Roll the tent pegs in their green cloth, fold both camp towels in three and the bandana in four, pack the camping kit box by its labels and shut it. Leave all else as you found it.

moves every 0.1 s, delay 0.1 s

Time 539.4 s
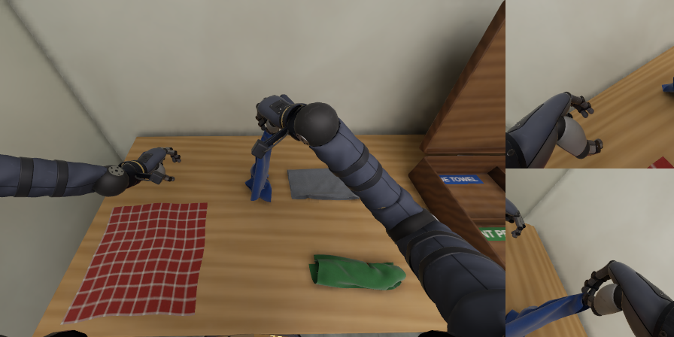C550 R509586361499588548444460573000t516542623i524553625m506553624r490543556l478541551e584600297 L432633360521593531491534406050t515486625i523421625m506420625r490460566l478461559e375543282 E500550

R502493500
hold
hold
hold
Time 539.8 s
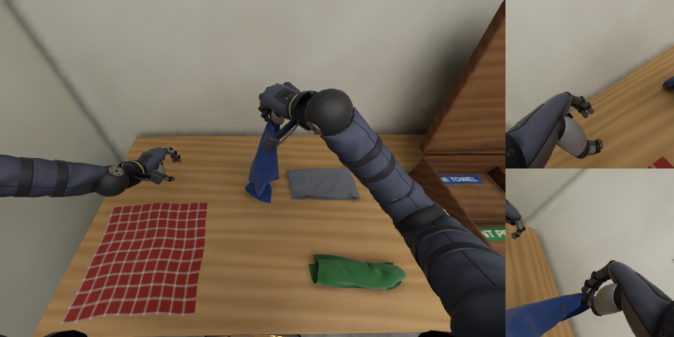C550 R510583361499587550441459570000t516542623i524553625m506553624r490543556l478541551e584599297 L432633360521593531491534406050t515486625i523421625m506420625r490460566l478461559e375543282 E500550

L502500499
L507499499500502498500
L515498498500504496500
L522497497500506494500
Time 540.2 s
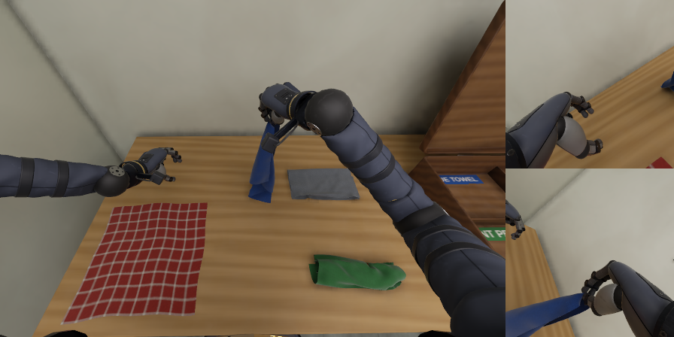C550 R510583361499587550441459570000t516542623i524553625m506553624r490543556l478541551e584599297 L434632360524592531490534406050t515486625i523421625m506420625r490460566l478461559e375544283 E500550

L530496496500508492500
L536494494500509491500
L542492490500511489500
L546490487499513488500
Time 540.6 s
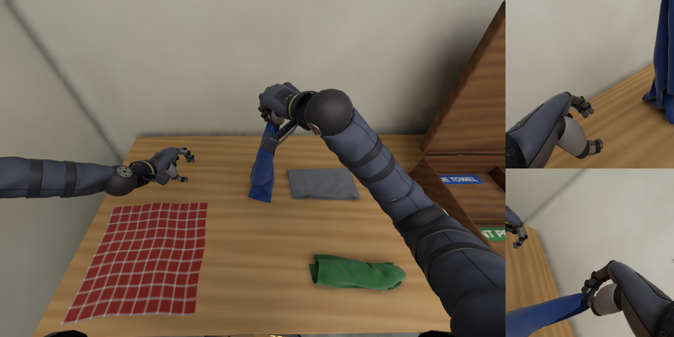C550 R510583361499587550441459570000t516542623i524553625m506553624r490543556l478541551e584599297 L449630357538588527483535408050t515486625i523421625m506420625r490460566l478461559e376549284 E500550

Re500500500 L547488484499514487500e502516503
L547486481498515487500
L546485479497516488500
L543484477497516488500
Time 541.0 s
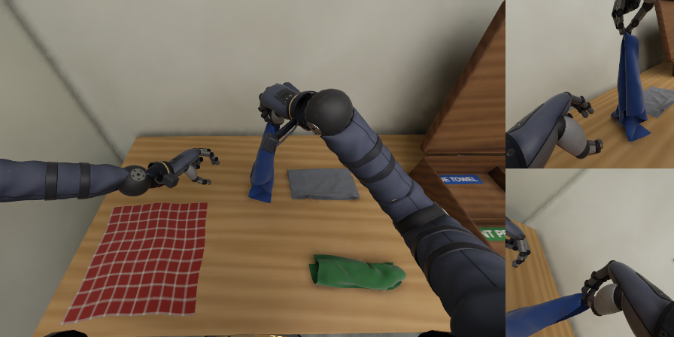C550 R510583361499587550441459570000t516542623i524553625m506553624r490543556l478541551e584599297 L471625350559580514470537412050t515486625i523421625m506420625r490460566l478461559e377557286 E500550

L539484475497515489500e501525498
L533485475497514491500
L528486477497513493500
L522488480497510495500e502529493
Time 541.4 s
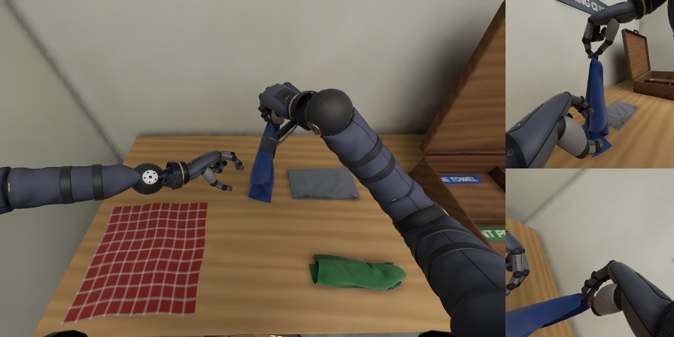C550 R510583361499587550441459570000t516542623i524553625m506553624r490543556l478541551e584599297 L487618338571571496456539419050t515486625i523421625m506420625r490460566l478461559e378568284 E500550

L516490484498508498500e502527492
L509492489498505500500e502527490
L502495494498502502500e501526488
L496498500498498503500e501525486
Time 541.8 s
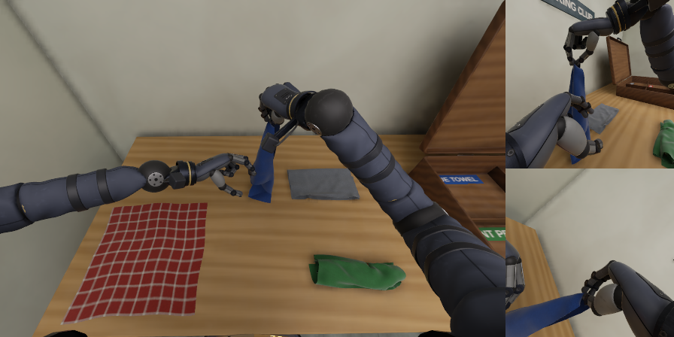C550 R510583361499587550441459570000t516542623i524553625m506553624r490543556l478541551e584599297 L493614332571569486449537422050t515486625i523421625m506420625r490460566l478461559e378579280 E500550

L491500506498495504500e501524485
L486502511499492505500e501522484
L480503515499488506500e501520483
L475504517498486506500e500518482
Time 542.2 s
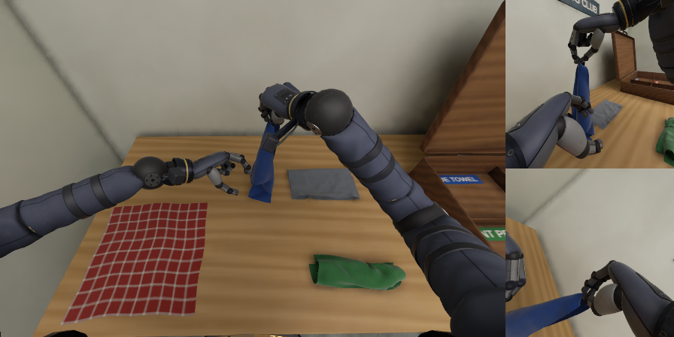C550 R510583361499587550441459570000t516542623i524553625m506553624r490543556l478541551e584599297 L488615335567574490454531417050t515486625i523421625m506420625r490460566l478461559e379589273 E500550

L471505518498484506500e500517483
L468504519499483506500e500515483
L466503519499483506500e500513483
R501500500 L466503517499483505500e501511485
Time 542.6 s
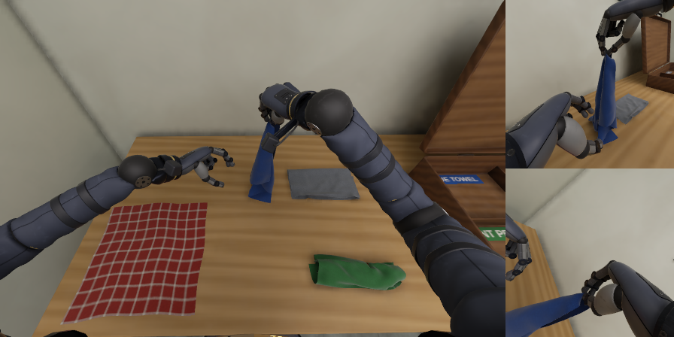C550 R510583361499587550441459570000t516542623i524553625m506553624r490543556l478541551e584599297 L474616344561579504473525407050t515486625i523421625m506420625r490460566l478461559e379596265 E500550

L467503515499483504500e501510486
L469502512499485503500e500508488
L473501510499487503500e500507490
L478501507500489503500e501505492
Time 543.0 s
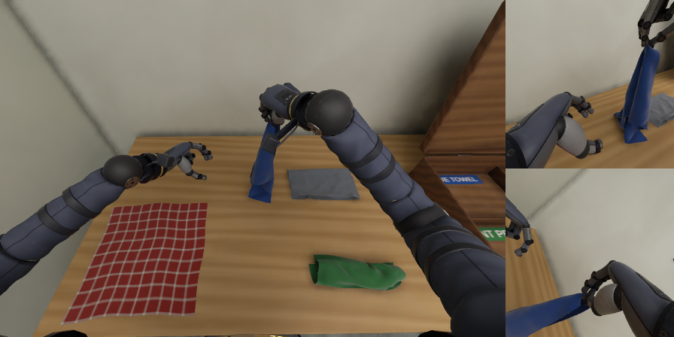C550 R510583361499587550441459570000t516542623i524553625m506553624r490543556l478541551e584599297 L459618351554582516495522403050t515486625i523421625m506420625r490460566l478461559e379599260 E500550

L483501505500491502500e501504493
L489500503500494501500
L495500501
hold
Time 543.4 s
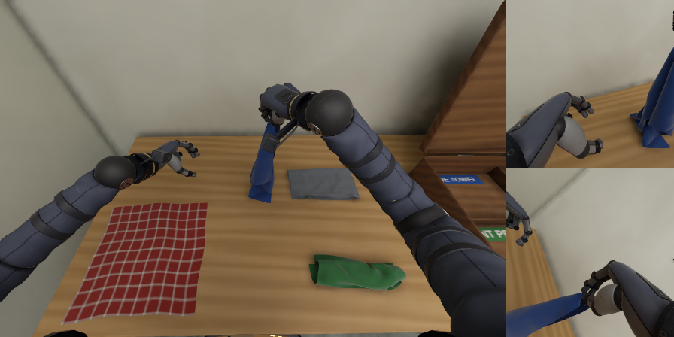C550 R510583361499587550441459570000t516542623i524553625m506553624r490543556l478541551e585599297 L453618353550584522506522403050t515486625i523421625m506420625r490460566l478461559e379600258 E500550

hold
hold
R488492503 L492499490501501502500
R476485506 L484499480502502505500
R469482507 L479500476502502506500
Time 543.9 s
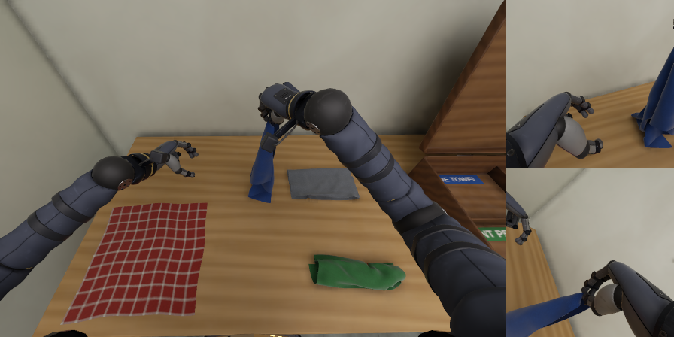C550 R506581362499587550441459570000t516542623i524553625m506553624r490543556l478541551e579597300 L450618350548585523505523403050t515486625i523421625m506420625r490460566l478461559e374597253 E500550

R469482507 L480500477502502505500
R472482508 L481500477502502505500
R473483508e480477517 L482500477502502505500
R473483508e485471517 L482500477502502506500
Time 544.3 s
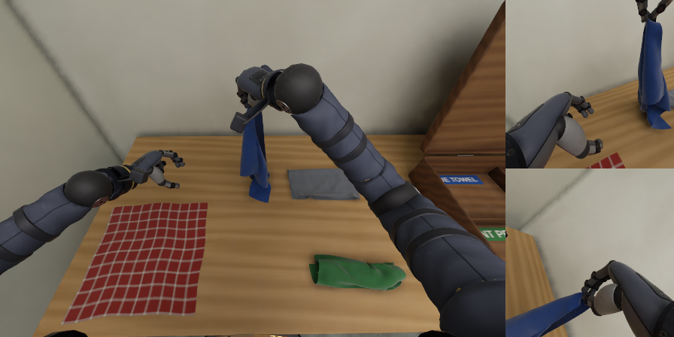C550 R494573366499587550441459570000t516542623i524553625m506553624r490543556l478541551e568589308 L441618340542588524500527404050t515486625i523421625m506420625r490460566l478461559e367584243 E500550

R471484508e480475514 L483500477502502506500
R467490509 L486501481502503505500
R462497511 L490502486502503505500
R460500513 L492503489502503505500
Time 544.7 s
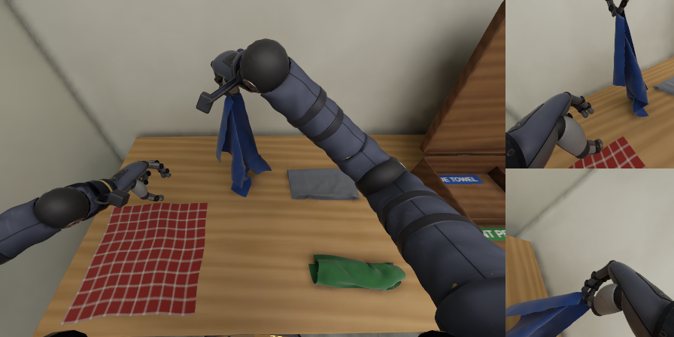C550 R480568370499587550441459570000t516542623i524553625m506553624r490543556l478541551e557581313 L434618331535590526494530405050t515486625i523421625m506420625r490460566l478461559e361569237 E500550

R460500512e471483505 L493503489502503505500e497483493
R461499511e477474507 L494502488502503506500e500496487
R461499511e478469506 L493502487502502506500e501505481
R460499511e475468504 L492503487502502505500
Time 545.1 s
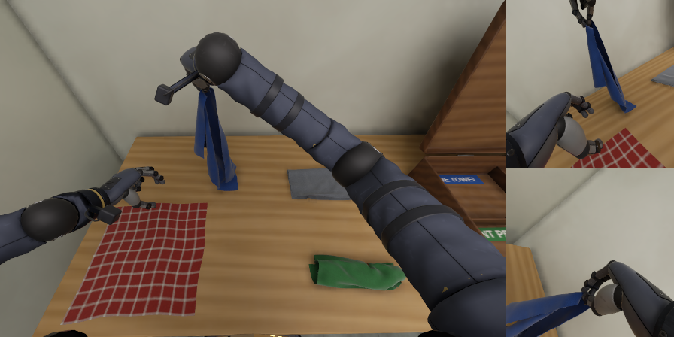C550 R462568375500587550441460570000t516542623i524553625m506553624r490543556l478541551e545571315 L431619326529592528487532406050t515486625i523421625m506420625r490460566l478461559e361566231 E500550

R463499511e475468502 L492503489502502505500
R477500507e485481500 L495502494
L498501498
hold
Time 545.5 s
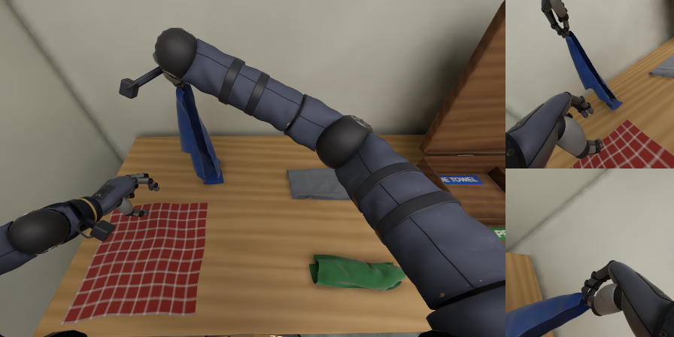C550 R449568379500587550441460570000t516542623i524553625m506553624r490543556l478541551e538562316 L428621323524592529484534407050t515486625i523421625m506420625r490460566l478461559e362568225 E500550

hold
hold
hold
hold
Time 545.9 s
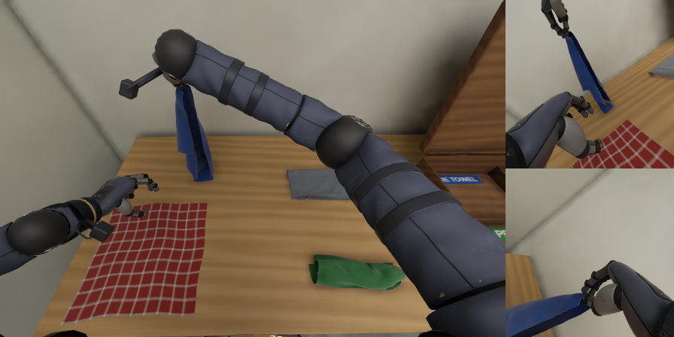C550 R449568379499587550441459570000t516542623i524553625m506553624r490543556l478541551e538563316 L428621323524593529484534407050t515486625i523421625m506420625r490460566l478461559e362568225 E500550

L500500499
L500499499
hold
R501499500
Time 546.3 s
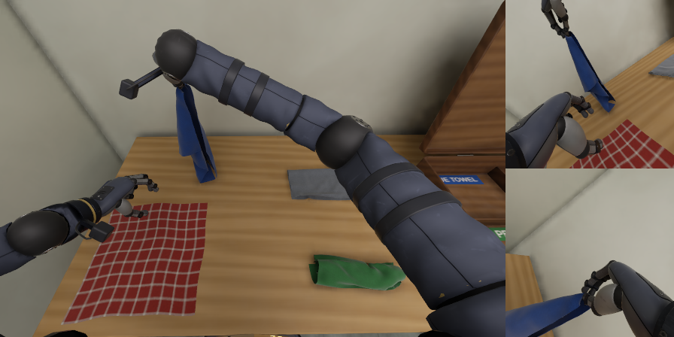C550 R449568379499587550441459570000t516542623i524553625m506553624r490543556l478541551e538563316 L428621322524593529484534407050t515486625i523421625m506420625r490460566l478461559e362568225 E500550

hold
R501506500 L501500501
R502517500499500500500e507502501
R504524501498500500500e512499502 L500500500
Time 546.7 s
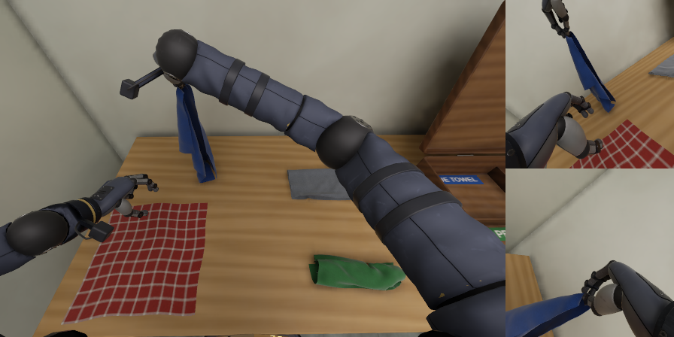C550 R450570379499587550441459570000t516542623i524553625m506553624r490543556l478541551e539563316 L428621323524592529484534407050t515486625i523421625m506420625r490460566l478461559e362568225 E500550

R505525501e511497503
R504526500498500500500e509498502
R504526500e509501501
R507525500498500500500e510497502
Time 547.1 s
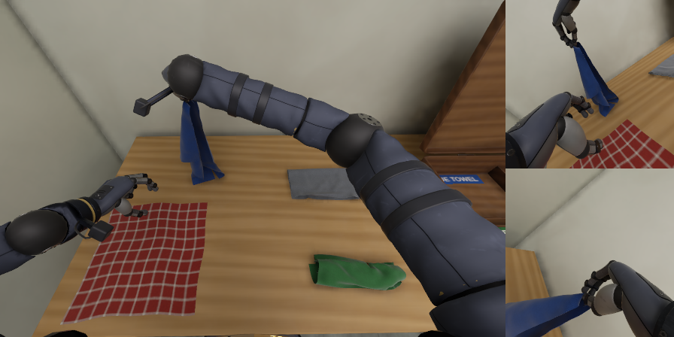C550 R451581379499588548441461571000t516542623i524553625m506553624r490543556l478541551e544563317 L428620322524593529484534407050t515486625i523421625m506420625r490460566l478461559e362568225 E500550

R513524500497500500500e517501501
R517521500497500500500e519507500
R519523500497500500500e517511500
R519522501497500500500
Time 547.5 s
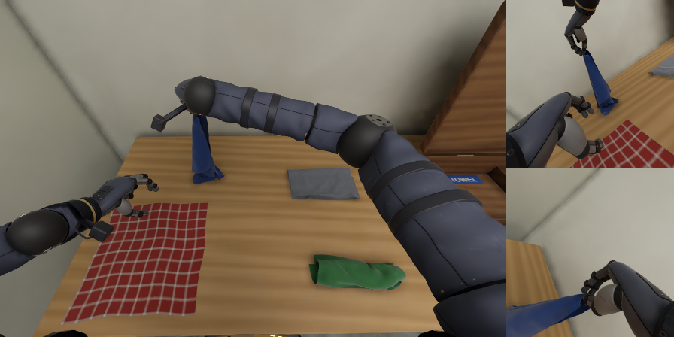C550 R457592379499590545441464572000t516542623i524553625m506553624r490543556l478541551e551565317 L428620322524592529484534407050t515486625i523421625m506420625r490460566l478461559e362568225 E500550

R518522501497500500500
R518522501497500500500
R518523500497500500500
R518522500497500500500
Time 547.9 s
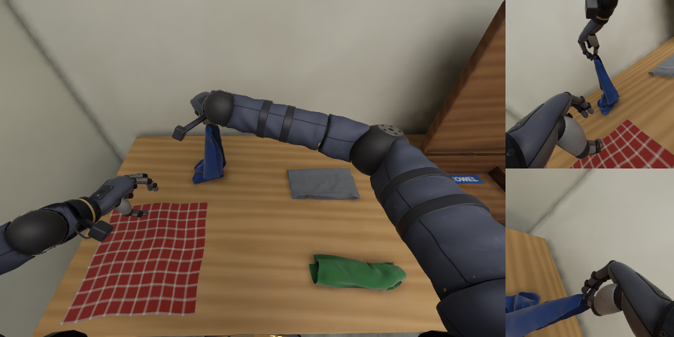C550 R465602379499591541441467574000t516542623i524553625m506553624r490543556l478541551e558570316 L428620322524592529484534407050t515486625i523421625m506420625r490460566l478461559e362568225 E500550

R518522500497500500500
R519521501497500500500
R520520501497500500500
R520518501498500500500e517504496
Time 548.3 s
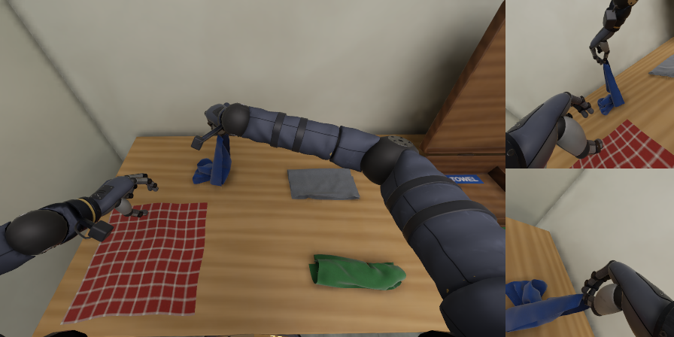C550 R473611380499593536441470575000t516542623i524553625m506553624r490543556l478541551e565575315 L428620322524593529484534407050t515486625i523421625m506420625r490460566l478461559e362568225 E500550

R521518500497500500500
R521518500497500500500
R521518500497500500500
R521517501497500500500
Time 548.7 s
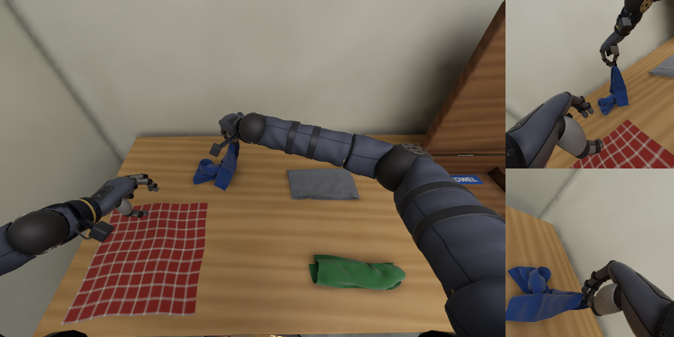C550 R482620380499594533441473576000t516542623i524553625m506553624r490543556l478541551e572578312 L428621322524592529484534407050t515486625i523421625m506420625r490460566l478461559e362568225 E500550

R520517501497500500500
R520518501498500500500
R520518501498500500500
R522519501497500500500
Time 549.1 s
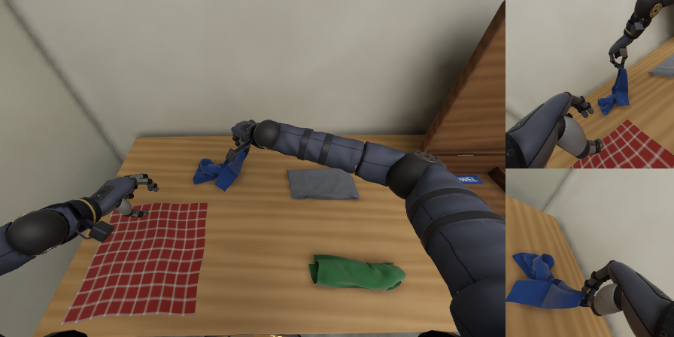C550 R491628380499596529441476577000t515542623i524553625m506553624r490543556l478541551e579580310 L428621322524592529484534407050t515486625i523421625m506420625r490460566l478461559e362568225 E500550

R523520500497500500500
R525521500497500500500e515502494
R526520501497500500500
R525519501497500500500
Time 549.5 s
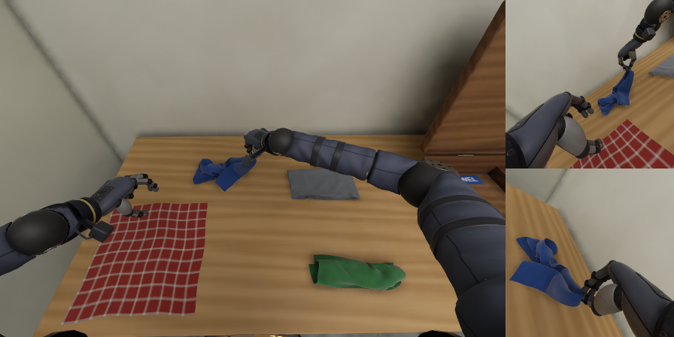C550 R502637380499597525441480578000t515542623i524553625m506553624r490543556l478541551e585582307 L428621322524593529484534407050t515486625i523421625m506420625r490460566l478461559e362568225 E500550

R524520500497500500500
R519516501497500500500
R509508501
hold
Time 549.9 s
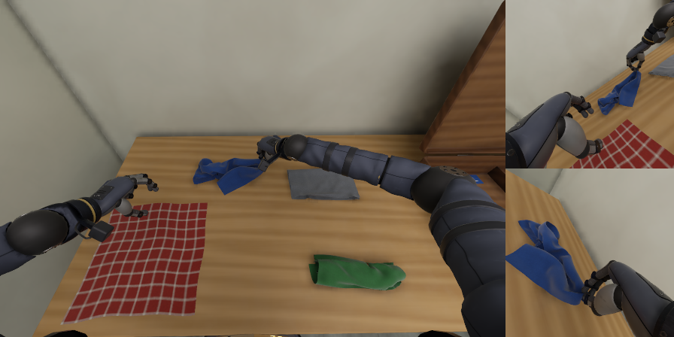C550 R511644380499598520441483579000t515542623i524553625m506553624r490543556l478541551e589583305 L428620322524593529484534407050t515486625i523421625m506420625r490460566l478461559e362568225 E500550

hold
hold
L501500500t500501500i500499500m500499500
R501500500 L504502503500501501500t500502500i500498500m500498500
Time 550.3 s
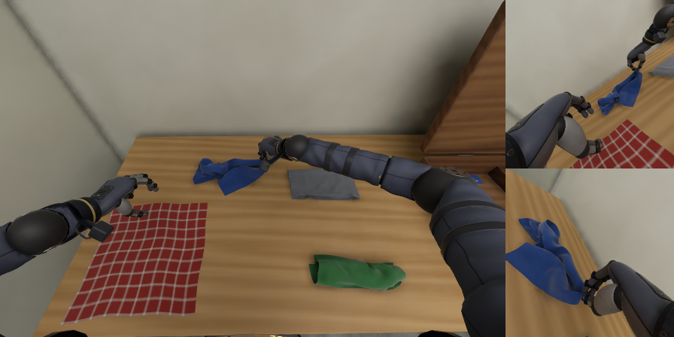C550 R511644380499598520441483579000t515542623i524553625m506553624r490543556l478541551e589583305 L428621322524592529484534407050t515486625i523421625m506420625r490460566l478461559e362568225 E500550

L507503505499501501500e496488520
R501501500 L510504507e496483528
L509505506498500501500e497481528
R500501500499500500500 L502503506499498502500
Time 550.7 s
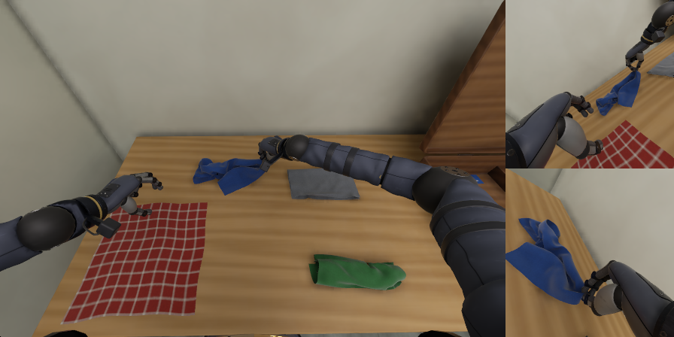C550 R511644380499598520441483579000t515542623i524553625m506553624r490543556l478541551e589583304 L431622325524593528482532407053t515487625i523419625m506419625r490460566l478461559e360561236 E500550

R500501500 L501504505499498502500e503523499
R500500499 L506505504499500501500e507540494
R501500499 L509504505499501501500e508537499
R502501500499500500500 L510505507498500502500e510534505
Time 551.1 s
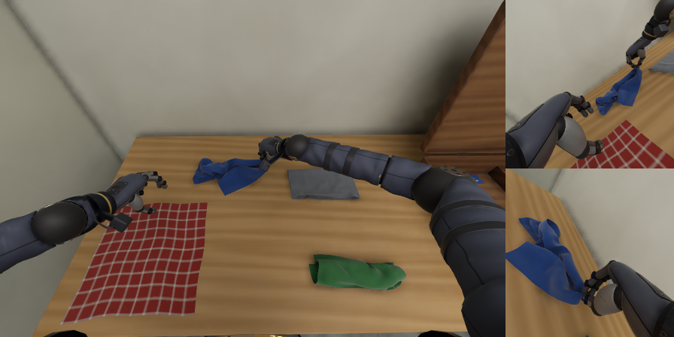C550 R511644380499598520441484579000t515542623i524553625m506553624r490543556l478541551e589583305 L433624327521594526483530406054t515488625i523419625m506419625r490460566l478461559e363574235 E500550

R503503501498500500500 L518511516497499503500e519550517
R503504501498500500500 L528517524495499504500e529562530
R503505501498500500500 L533519527494500505500e536559539
R503504501498500500500 L533518527494500506500e538547541
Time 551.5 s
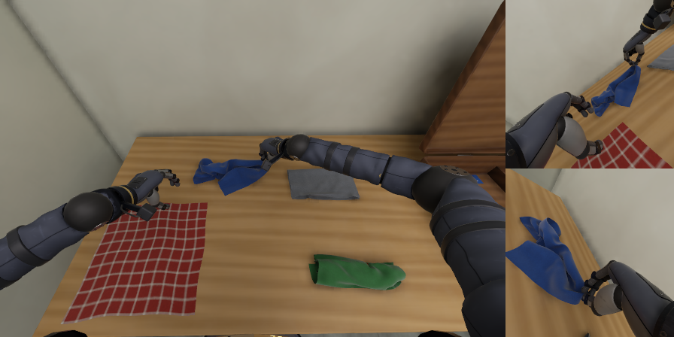C550 R512646380499598517441486580000t515542623i524553625m506553624r490543556l478541551e589582305 L442630335516597521482523404054t515488625i523419625m506419625r490460566l478461559e374598247 E500550

R503504500497500500500 L533518526495499506500e539537540
R503504500 L532518526495499505500
R503505499497497501500 L529519524496498503500
R503506499497493502500 L525520522497497501500
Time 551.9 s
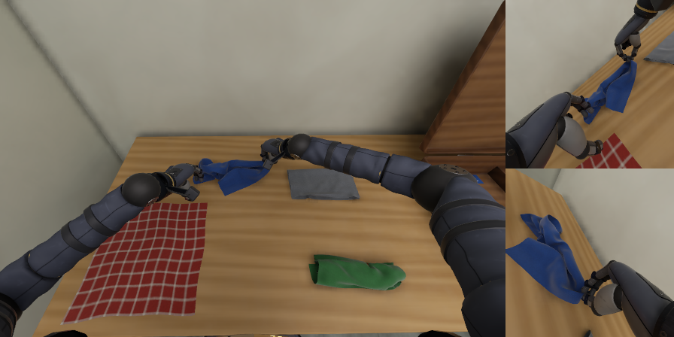C550 R513648380499599514441488580000t515542623i524553625m506553624r490543556l478541551e588582305 L455638346508599512482513403054t515488625i523419625m506419625r490460566l478461559e391611263 E500550

R503505501498492502500 L523520521497497501500
R503505501497492502500 L524520521496497501500
R503505501497492502500 L524520522497497500500
R503505501498493502500e499496502 L522519520497497500500
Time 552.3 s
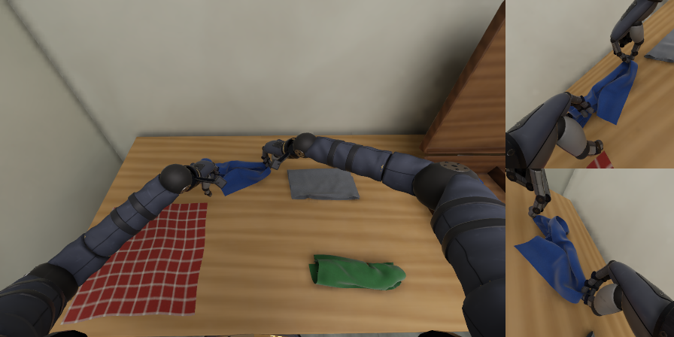C550 R515650381495599509432490572000t515542623i524553625m506553624r490543556l478541551e588580306 L466648355506600506486507401054t515488625i523419625m506419625r490460566l478461559e405616273 E500550

R502503500499496502500e499497502 L514511512
hold
L499500499
hold
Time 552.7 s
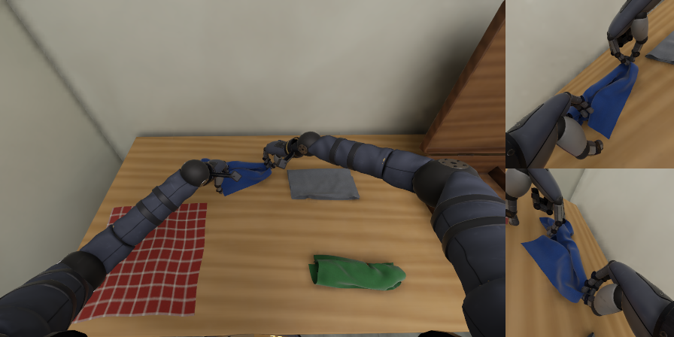C550 R515652380492599507428489569000t515542623i524553625m506553624r490543556l478541551e588580306 L471652360506600504488505401054t515488625i523419625m506419625r490460566l478461559e409617275 E500550

hold
hold
hold
L504506507506501501500t500499500i500501500m500501500
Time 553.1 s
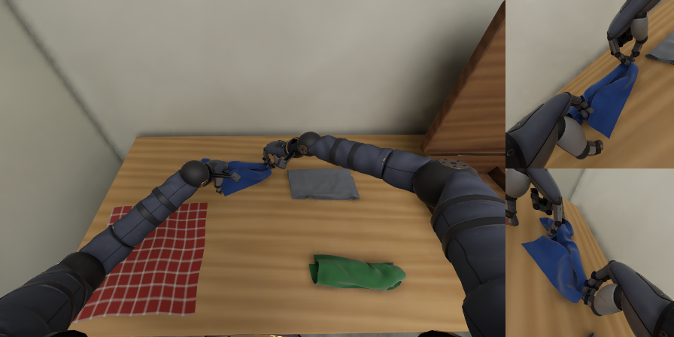C550 R515652380492599507429489569000t515542623i524553625m506553624r490543556l478541551e588579306 L471652359506600505488505401054t515488625i523419625m506419625r490460566l478461559e409617275 E500550

L507512514513501501500
L508516517515502501500
L507515516515502502500
L504514509509501501500
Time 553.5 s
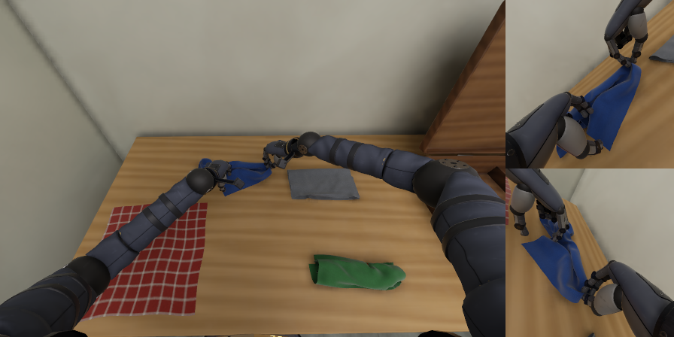C550 R515652380492599507429489569000t515542623i524553625m506553624r490543556l478541551e588580306 L473657366505598522486522404052t515487625i523420625m506419625r490460566l478461559e413620272 E500550

L502512503
L500511500501500500500
R500500499 L499510498
R500501493500499500500 L501506492
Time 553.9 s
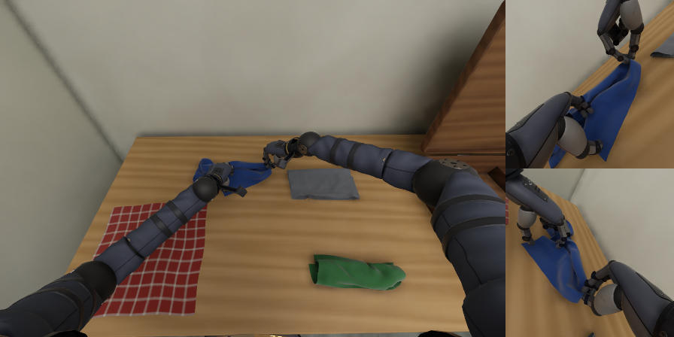C550 R515652380492599507429489569000t515542623i524553625m506553624r490543556l478541551e588579306 L474662368504596527485527405052t515487625i523420625m506420625r490460566l478461559e415622271 E500550

R500502487500498500500 L501503486
R501502485500498500500 L502503483
R501501485500498500500 L502502482t501504500
R500502485500497500500 L501502482t501505500e494503489
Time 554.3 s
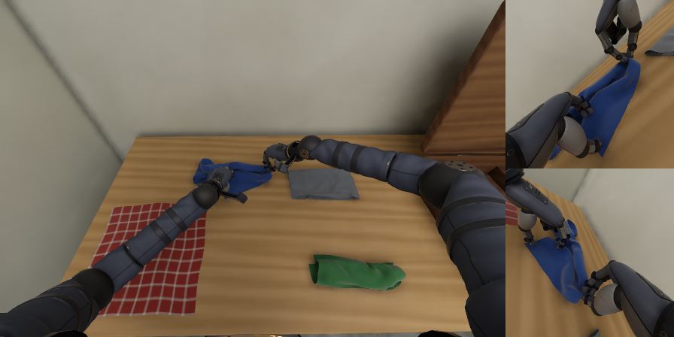C550 R515652375492599507427489567000t515542623i524553625m506553624r490543556l478541551e592580304 L475663362504596527485528405048t515483624i523420625m506420625r490460566l478461559e413624266 E500550

R500502486 L501502484499500500500t501506500e494501492
R499501491499498500500 L501504491493501501500
R499500497499499500500 L500506498486502503500t500505500
R500501501 L501507503484502503500
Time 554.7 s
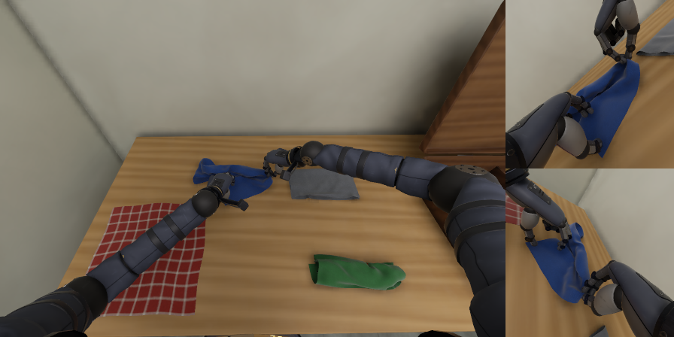C550 R515653371492599507425490565000t515542623i524553625m506553624r490543556l478541551e594580304 L475663357503598521484521404050t515485624i523420625m506420625r490460566l478461559e412622269 E500550

L501507503484502503500t500506500
L500505501490501502500t500505501
hold
hold
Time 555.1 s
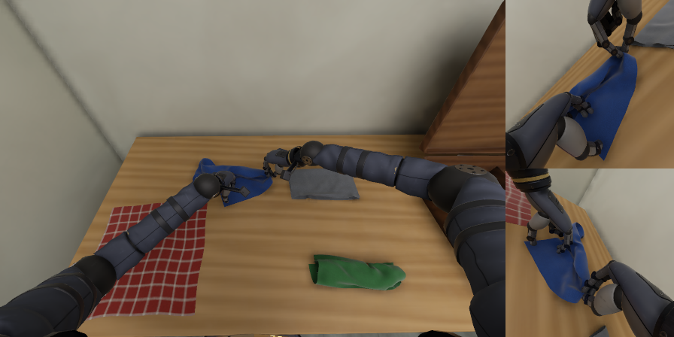C550 R515653370492599506425490565000t515542623i524553625m506553624r490543556l478541551e594580303 L476665358500600503481503402053t515488624i523420625m506420625r490460566l478461559e414620274 E500550

hold
hold
Lt500497500i500502500m500502500r500500499
Lt500491499i500504499m500504499r500500497l501500498
